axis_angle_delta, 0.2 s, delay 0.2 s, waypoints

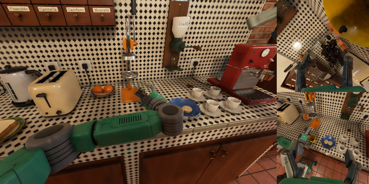R 365 -375 418, 70 26 -66, 18 -97 -18, 116. L 559 -145 156, 99 11 -14, -17 51 -85, 72. Base. Camera 131 -24 431, 84 -17 -52, -20 -98 0

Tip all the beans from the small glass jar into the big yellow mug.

right position: 0.0 0.0 0.0; rotation: -0.56 -0.83 0.06 0.1
left position: -0.8 -0.7 0.6; rotation: 0.69 -0.72 -0.01 9.6; gripper: 5.0
